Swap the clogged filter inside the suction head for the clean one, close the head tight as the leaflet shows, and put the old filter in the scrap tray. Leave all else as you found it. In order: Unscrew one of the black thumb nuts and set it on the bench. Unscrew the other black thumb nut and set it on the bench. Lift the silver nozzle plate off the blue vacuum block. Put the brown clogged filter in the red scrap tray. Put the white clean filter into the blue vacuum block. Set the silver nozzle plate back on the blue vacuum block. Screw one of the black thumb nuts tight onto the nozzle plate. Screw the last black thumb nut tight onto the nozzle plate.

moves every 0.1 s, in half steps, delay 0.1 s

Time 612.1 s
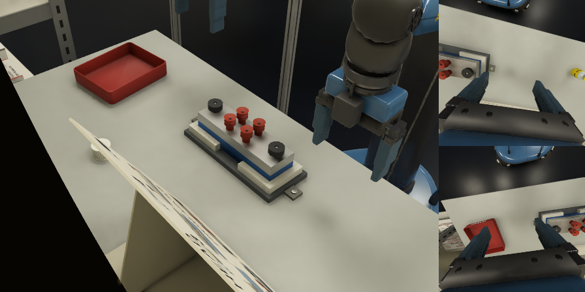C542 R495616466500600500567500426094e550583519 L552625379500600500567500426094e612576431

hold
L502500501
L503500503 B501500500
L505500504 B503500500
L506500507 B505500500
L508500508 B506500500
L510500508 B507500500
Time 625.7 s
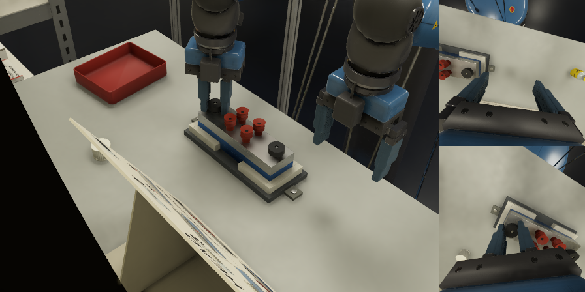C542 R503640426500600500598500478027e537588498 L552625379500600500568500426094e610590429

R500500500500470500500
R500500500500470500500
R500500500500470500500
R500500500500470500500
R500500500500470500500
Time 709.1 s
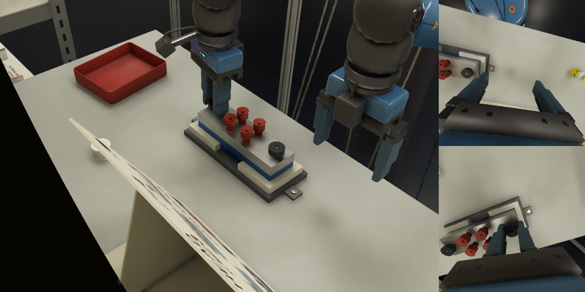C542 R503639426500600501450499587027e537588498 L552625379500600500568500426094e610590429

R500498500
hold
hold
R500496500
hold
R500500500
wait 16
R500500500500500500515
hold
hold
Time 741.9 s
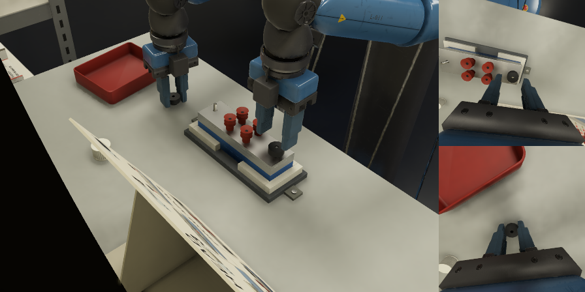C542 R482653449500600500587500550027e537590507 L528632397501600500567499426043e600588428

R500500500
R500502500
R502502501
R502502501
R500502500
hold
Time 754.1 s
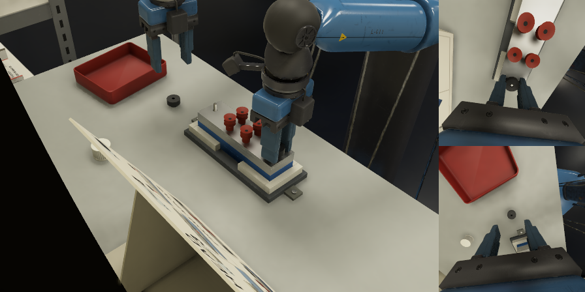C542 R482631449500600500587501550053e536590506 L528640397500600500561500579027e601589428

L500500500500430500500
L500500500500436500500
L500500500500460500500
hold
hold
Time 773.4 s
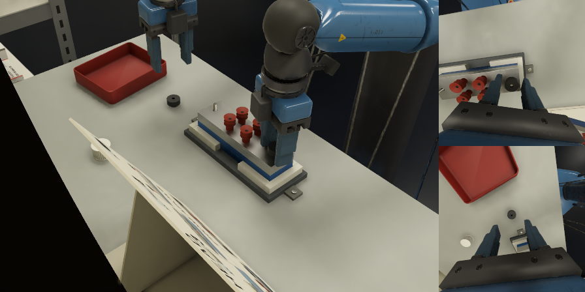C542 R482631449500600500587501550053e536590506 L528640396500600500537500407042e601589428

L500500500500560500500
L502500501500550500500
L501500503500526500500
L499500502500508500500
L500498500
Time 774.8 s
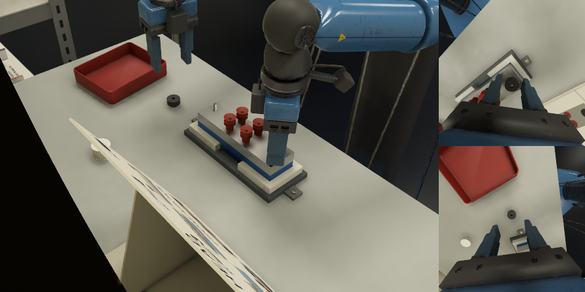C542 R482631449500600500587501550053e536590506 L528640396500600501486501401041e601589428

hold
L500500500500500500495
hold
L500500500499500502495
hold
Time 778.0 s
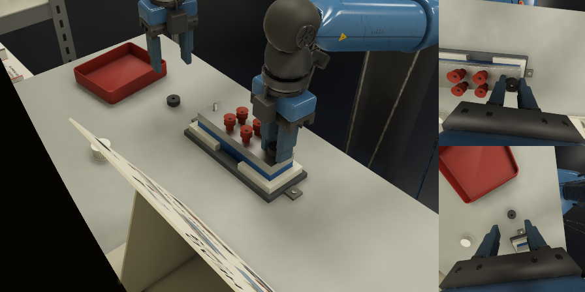C542 R482631449500600500587501550053e536590506 L528640397500600500563500422027e602589428

L500498500500422500500
L500498500500422500500
L498500499500422500500
L498500499500422500500
L500498500500424500500
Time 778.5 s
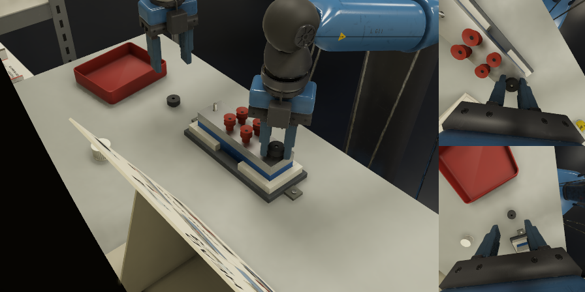C542 R482631449500600500587501550053e536590506 L528640397500600500599500486027e601589428

L500498500502424501500
L500498500502422501500
L500498500500422500500
L500498500500422500500
L500498500500422500500
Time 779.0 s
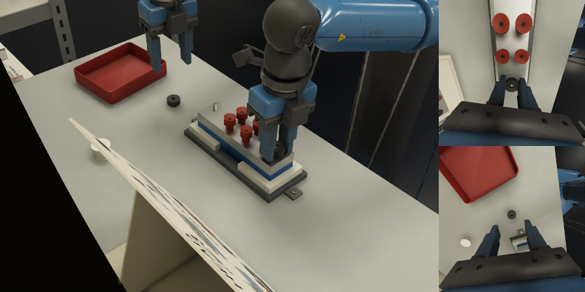C542 R482631449500600500587501550053e536590506 L528640397500600500582500557027e601589428

L500498500500422500500
L500498500500424500500
L500498500500424500500
L500498500500434500500
L500498500500464500500
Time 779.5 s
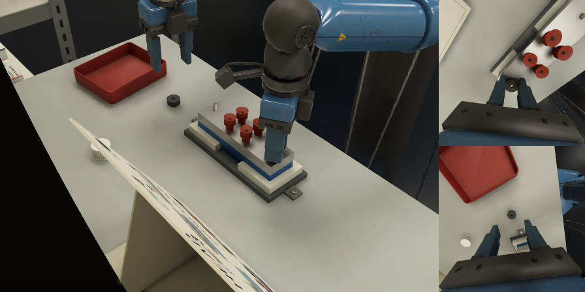C542 R482631449500600500587501550053e536590506 L528640397499600500523500597027e601589428

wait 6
L500496500
hold
L500500500
hold
hold
hold
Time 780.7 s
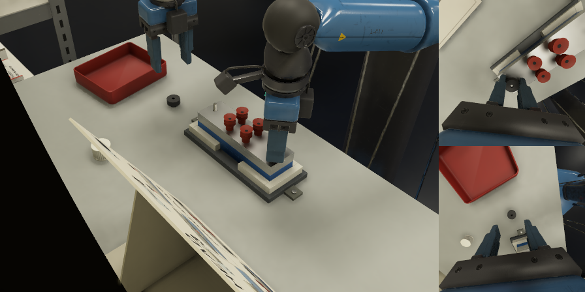C542 R482631449500600500587501550053e536590506 L528640397499600500514500599027e601589428

hold
hold
hold
hold
hold
hold
hold
hold
hold
hold
hold
hold
hold
L500500500500500500515
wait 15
L500498500
hold
hold
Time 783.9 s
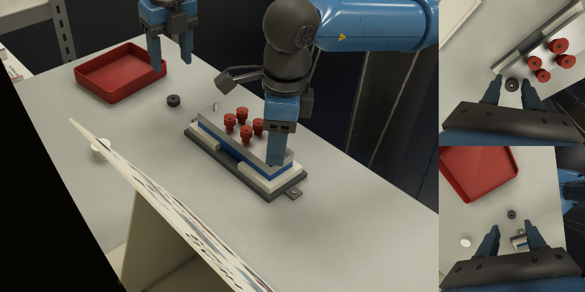C542 R482631449500600500587501550053e536590506 L528640397500600500514500599042e601589428

hold
L502500501
hold
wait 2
L499498502500514500500
L499498502500538500500
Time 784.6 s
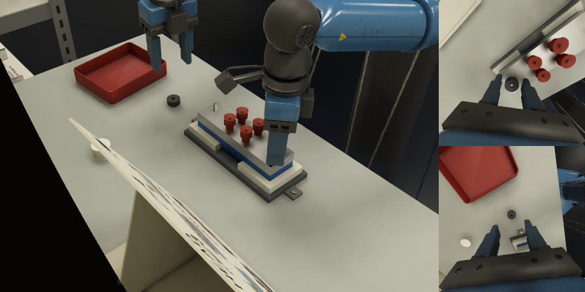C542 R482631449500600500587501550053e536590506 L528640397499600500514500599042e601589428

L500500500500554500500
L501500498500560500500
L500500500500560500500
L500500500500560500500
L500500500500560500500
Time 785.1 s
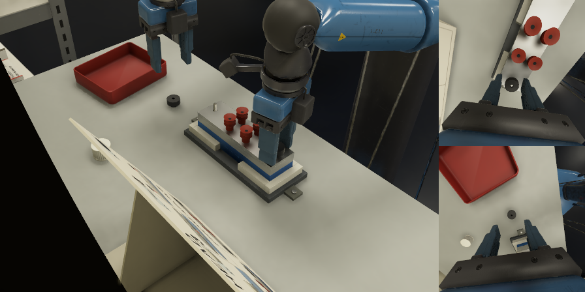C542 R482631449500600500587501550053e536590506 L528640397500600500559500581042e601589428

L502498501500560500500
L502498501500560500500
L500500500500560500500
L501500498500560500500
L501500498500560500500
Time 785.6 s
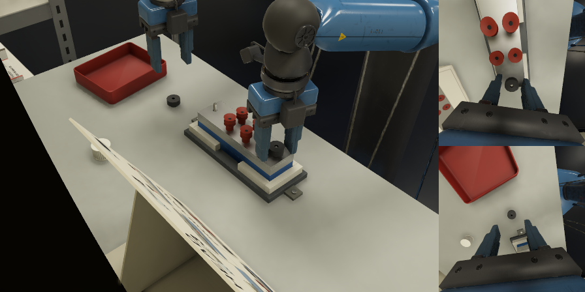C542 R482631449500600500587501550053e536590506 L528640397500600500594500535042e601589428

L500500500500560500500
L500500500500560500500
L500498500500558500500
L502498501500558500500
L501500503500560500500
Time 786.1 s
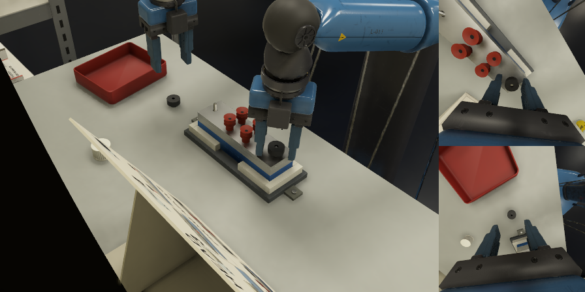C542 R482631449500600500587501550053e536590506 L528639396500600500596500473042e601589428

L499500502500560500500
L500500500500560500500
L500500500500560500500
L502500501500560500500
L502498501500560500500
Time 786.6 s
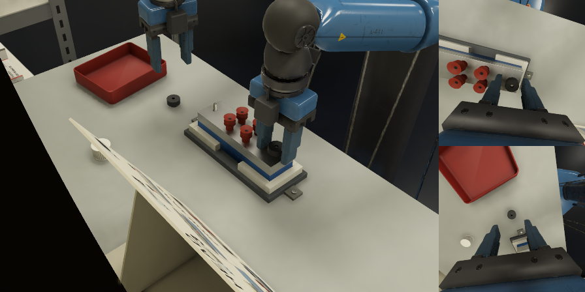C542 R482631449500600500587501550053e536590506 L528640397500600500565500424042e601589428

L501500498500560500500
L501500498500560500500
L500500500500560500500
L499500502500560500500
L497498501500560500500
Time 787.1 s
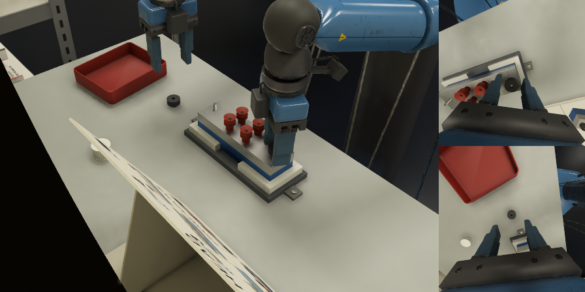C542 R482631449500600500587501550053e536590506 L528640396500600500513500401042e601589428

L500498500500546500500
hold
L502500501499504502500
L500500500
hold
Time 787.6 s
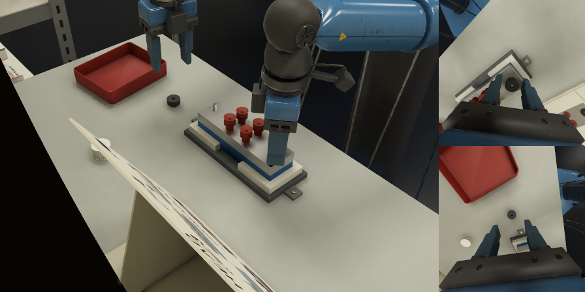C542 R482631449500600500587501550053e536590506 L528640397500600500486500401042e601589428

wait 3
L500498500500500500495
hold
L500500500
L500500500500500500505
L500500500500500500505
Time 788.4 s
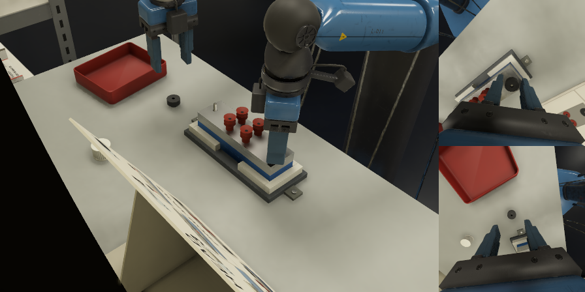C542 R482631449500600500587501550053e536590506 L528640396500600500486500401036e601589428

L500500500500500500505
L500500500500500500505
L500500500500500500505
L502500501500500500505
hold
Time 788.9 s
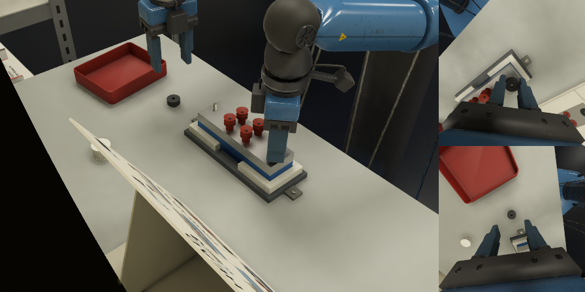C542 R482631449500600500587501550053e536590506 L528640396500600500486500401028e601589428

hold
hold
hold
hold
hold
L500498500
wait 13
L500498500500482500500
L500498500500450500500
L500498500500430500500
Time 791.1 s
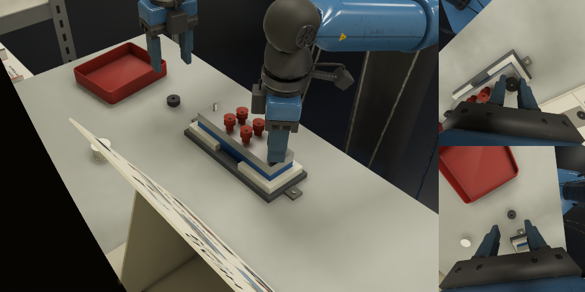C542 R482631449500600500587501550053e536590506 L528640396500600500497500400027e601589428

L500498500501424498500
L500498500501422498500
L500498500500422500500
L500498500500422500500
L502498501500422500500
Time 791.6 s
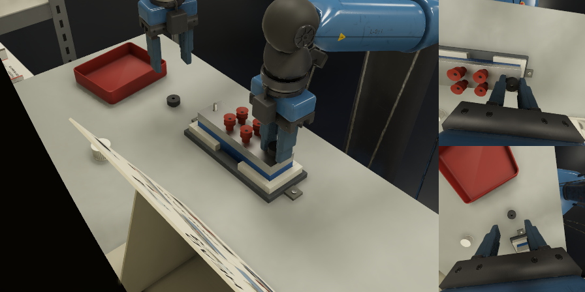C542 R482631449500600500587501550053e536590506 L528640396500600500559500419027e601589428

L502498501500424500500
L500498500500424500500
L500498500500422500500
L500498500500422500500
L500498500500422500500
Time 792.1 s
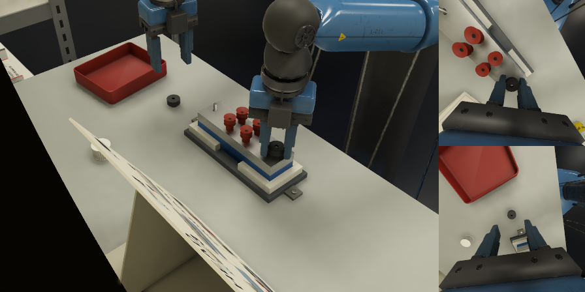C542 R482631449500600500587501550053e536590506 L528640397500600500598500481027e601589428

L500498500500422500500
L500498500500424500500
L500498500500424500500
L500498500500422500500
L500500500500422500500
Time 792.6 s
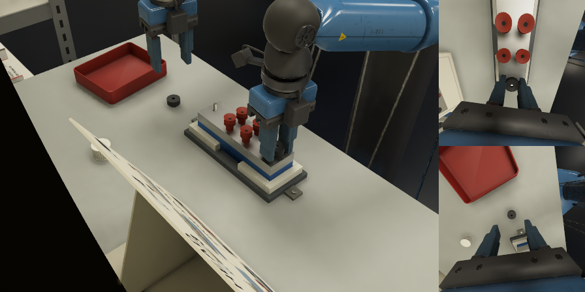C542 R482631449500600500587501550053e536590506 L528640397500600500581500559027e601589428

L500500500500424500500
L500500500500424500500
L500500500500422500500
L500500500500440500500
L500500500500472500500
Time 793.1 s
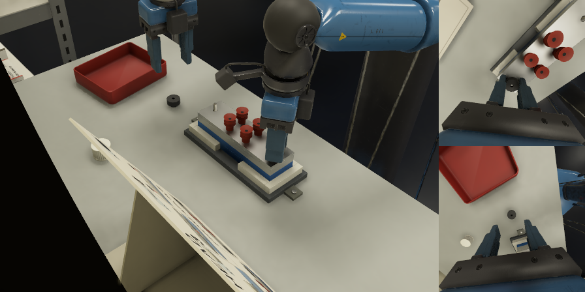C542 R482631449500600500587501550053e536590506 L528639397500600500521500598027e601589428

hold
hold
hold
L500498500
hold
L498496499
hold
L500500500
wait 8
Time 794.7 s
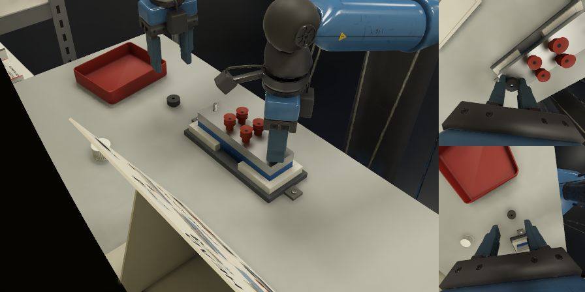C542 R482631449500600500587501550053e536590506 L528639397500600500514500599027e601589428

hold
hold
hold
hold
hold
hold
hold
hold
L500500500500500500515
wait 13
L500498500500508500500
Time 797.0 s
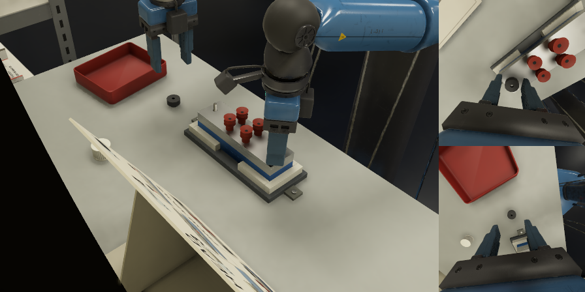C542 R482631449500600500587501550053e536590506 L528640396500600500514500599042e601589428

L500500500500530500500
L500500500500552500500
L502500501500560500500
L502498501500560500500
L500500500500560500500
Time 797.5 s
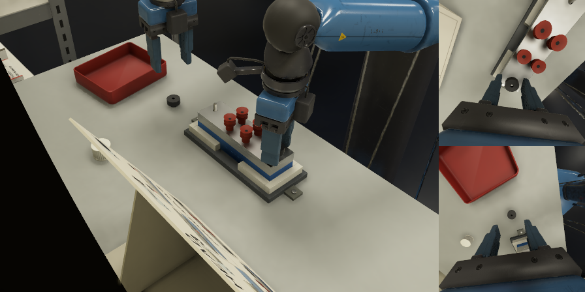C542 R482631449500600500587501550053e536590506 L528640397500600500551500586042e601589428

L500500500500560500500
L500498500500560500500
L500498500500558500500
L500500500500558500500
L502500501500560500500
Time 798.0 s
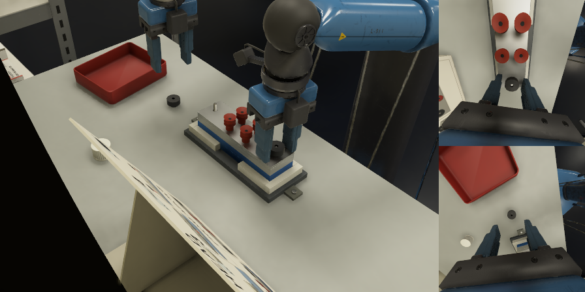C542 R482631449500600500587501550053e536590506 L528639396500600500590500544042e601589428

L502500501500560500500
L500500500500560500500
L500500500500560500500
L499498502500560500500
L499500502500560500500
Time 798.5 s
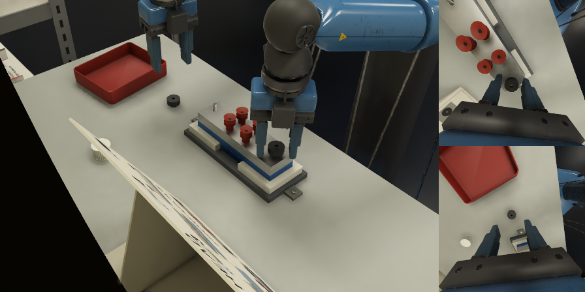C542 R482631449500600500587501550053e536590506 L528640397500600500599500487042e601589428

L500500500500560500500
L501500498500560500500
L500498500500560500500
L500498500500560500500
L500500500500560500500
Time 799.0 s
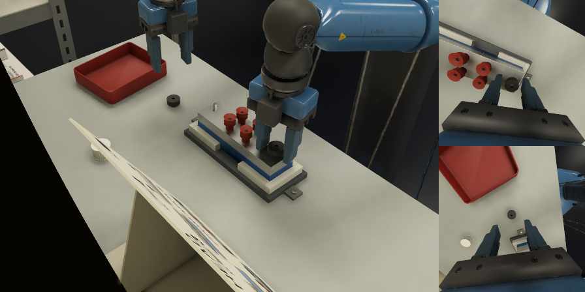C542 R482631449500600500587501550053e536590506 L528639397500600500576500435042e601589428

L500500500500558500500
L500500500500558500500
L500500500500560500500
L500500500500560500500
L500498500500560500500
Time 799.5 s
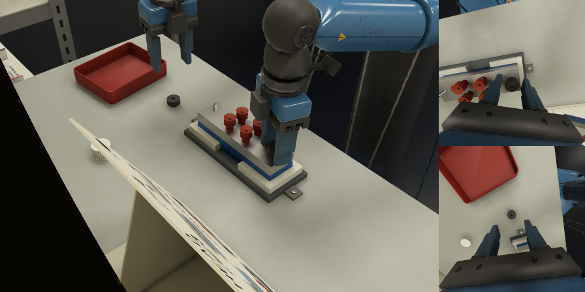C542 R482631449500600500587501550053e536590506 L528640396500600500527500404042e601589428

L502498501500560500500
L502500501500552500500
L500500500500528500500
hold
hold
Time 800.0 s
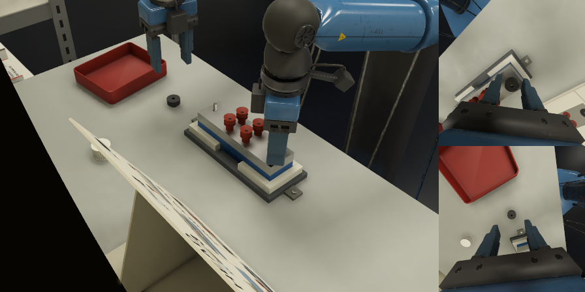C542 R482631449500600500587501550053e536590506 L528639396500600500486500401042e601589428

L500500500500500500500
hold
hold
hold
L502500501500500500495
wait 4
L500500500500500500495
hold
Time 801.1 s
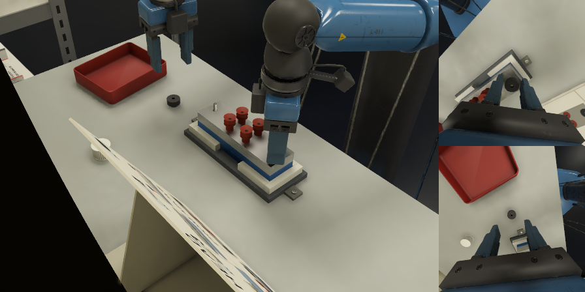C542 R482631449500600500587501550053e536590506 L528640396500600500486500401037e601589428

L500498500500500500495
hold
L499498502500500500495
hold
hold
